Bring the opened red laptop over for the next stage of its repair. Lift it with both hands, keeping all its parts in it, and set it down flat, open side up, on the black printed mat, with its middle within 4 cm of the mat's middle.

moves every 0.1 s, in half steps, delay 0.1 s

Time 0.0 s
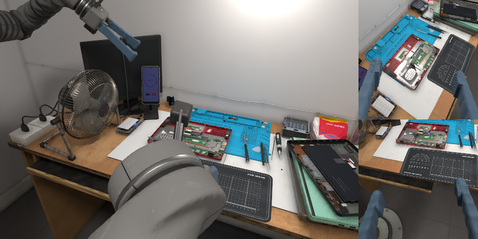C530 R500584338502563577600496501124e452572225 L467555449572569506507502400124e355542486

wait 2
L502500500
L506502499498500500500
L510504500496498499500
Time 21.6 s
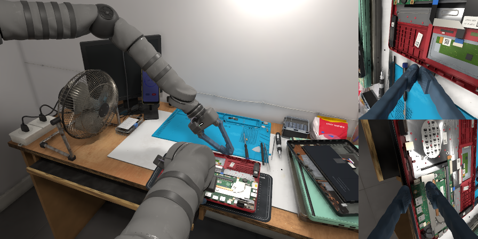C530 R518635375517583553527444578027e477561265 L547636421565571472433571523000e444534449

R510512512 L492522472
R509508516 L493518474
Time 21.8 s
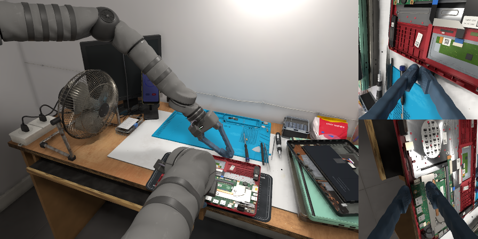C530 R518637374517583553527444578027e477562265 L547638421565571472433571523000e444536448

R506504518 L491516476
R506500518 L491514476
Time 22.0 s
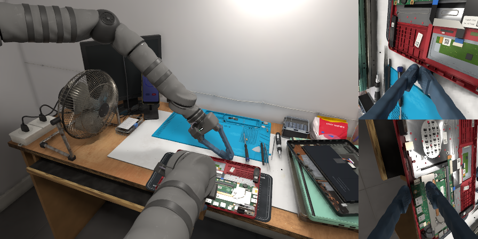C530 R519638374517583553528444578027e477562265 L547639420565571472433571523000e444536448

hold
hold
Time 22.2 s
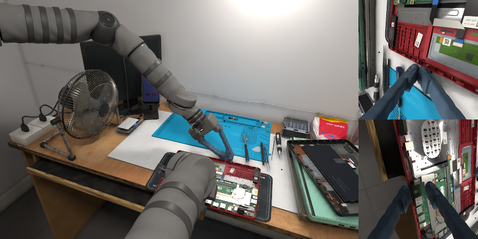C530 R519638374518583553527444578027e477563265 L547640421565571472433571523000e444537448

hold
R503498507 L495504487
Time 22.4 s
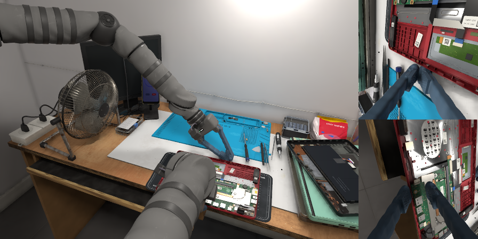C530 R519638374518583553527444578027e477563265 L547640421565570472433571523000e444537448

R500498498 L500500500
R498490491 L502492509
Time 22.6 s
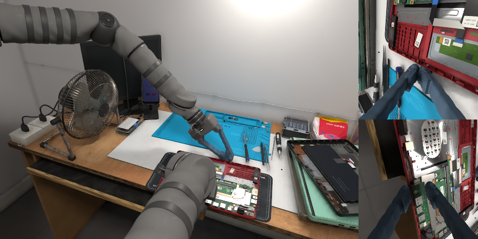C530 R519638374518583553527444578026e477563264 L547640421565570472433571523000e444537448

R495478485502500498500 L505480515
R491458476 L502456521
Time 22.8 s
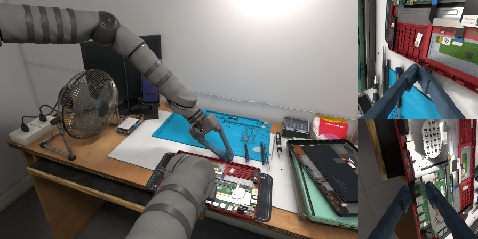C530 R518638373518582554526443578025e476562263 L547640421564571470433571523000e445536447

R490440471500500500520 L495438521500500502525
R487424464 L489422522
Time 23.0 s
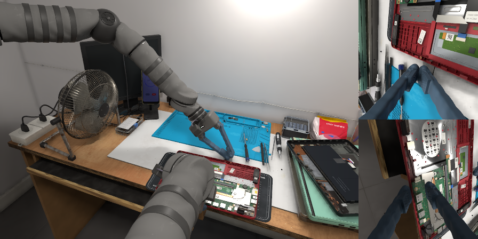C530 R518634371519582554527443577025e477560259 L547636423564571470433571523000e444532449

R484418460500500500540 L487416524500500500540
R485418456 L486418528500500500540
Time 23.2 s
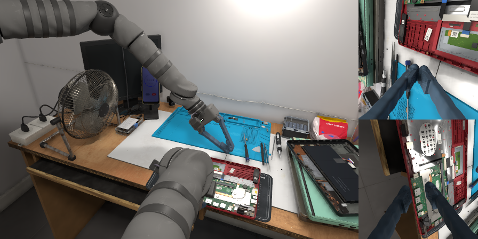C530 R517629369519582554526443578025e477558257 L547631424564571470433570523000e444528449

R485426458500500502540 L484426525500500500540
R487442464500498502531 L487442522500500500540
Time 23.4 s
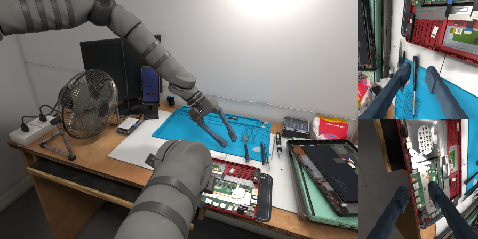C530 R515620365519582554526442577063e477552250 L545622427564571470433571523050e440520454

R490458473 L491460514498500500527
R493476484 L496478509
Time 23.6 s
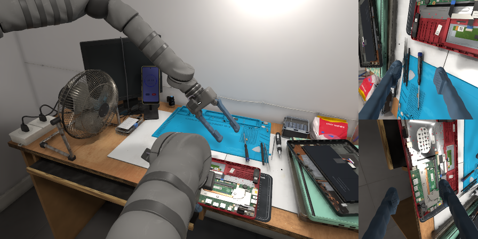C530 R514615362519582554526443577080e476550247 L544617429565570470433571523079e438517455

R497488493500500500500 L499490504
hold
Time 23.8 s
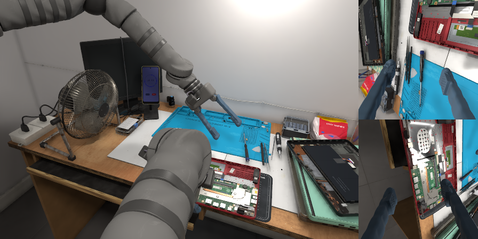C530 R514613360518582554526443578080e476549246 L544616429565570470433571522079e438516456

hold
hold
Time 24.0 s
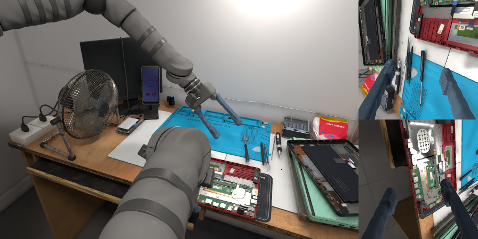C530 R514613360519582554526443577080e476549246 L544615429565570470433571522079e438516456

hold
hold
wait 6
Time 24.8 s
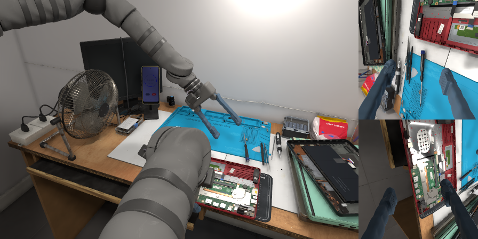C530 R514613360519582554526443578080e476549246 L544615430565570470433571522079e438516456

hold
hold
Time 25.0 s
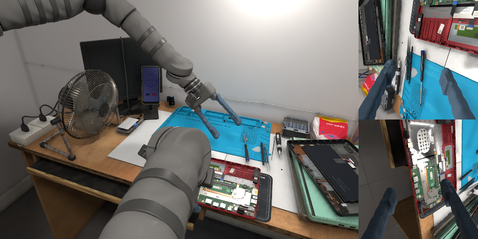C530 R514613360519582554526443578080e476549246 L544615430565570470433571522079e438516456

hold
hold
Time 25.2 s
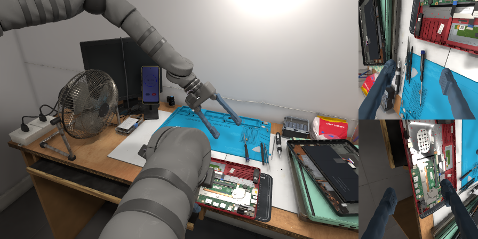C530 R514613360519582554526443578080e476549246 L544615429565570470433571522079e438516456

done
